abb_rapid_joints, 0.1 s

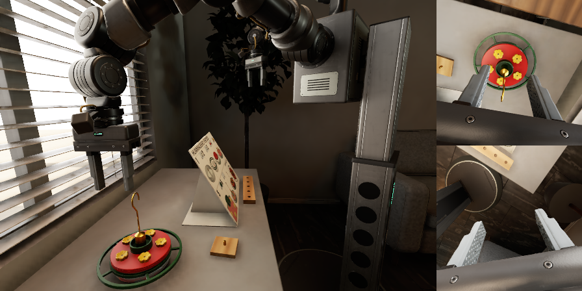R joints 131 -2 -99 107 -67 36 122, 388 28 496, 0 0 -100, 99 -15 0, 70. L joints 15 103 -52 74 -57 22 21, 229 792 255, 0 0 -100, 79 61 0, 52. Torso joints 793. Base. Camera -202 927 410, 68 -70 -20, -72 -69 -3
T_ROB_R: MoveAbsJ [131.2,-1.9,-98.7,106.9,-66.8,36.3,122.0], vmax, fine, tool0;
T_ROB_R: g_MoveTo 70.0;
T_ROB_L: MoveAbsJ [14.6,103.1,-52.1,74.4,-56.6,21.5,21.3], vmax, fine, tool0;
T_ROB_L: g_MoveTo 52.5;
Set_torso [792.6];
Set_base [0.0,0.0,0.0];

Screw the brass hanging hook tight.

T_ROB_L: MoveAbsJ [14.5,103.2,-52.3,73.9,-56.6,21.9,20.9], vmax, fine, tool0;
